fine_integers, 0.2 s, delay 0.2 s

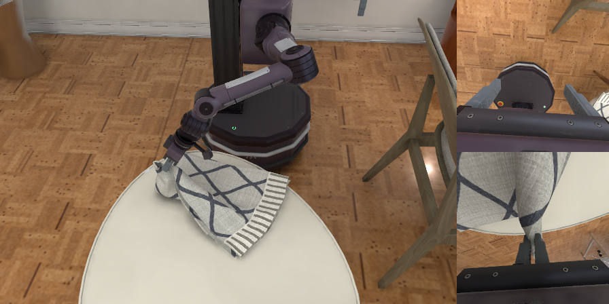R -248 -628 484, -51 -8 -86, -17 -97 19, 6. L 372 -49 765, 0 0 -100, 0 -100 0, 110. Camera 86 -1522 1489, -10 69 -71, 99 11 -3
-24795,-62839,48401,28847,-3245,-7737,588,37224,-4871,76535,-31385,-9,32,11000

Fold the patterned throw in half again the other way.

-23243,-55751,48159,27346,-7404,-7797,428,37233,-4863,76518,-31388,-2,14,11000
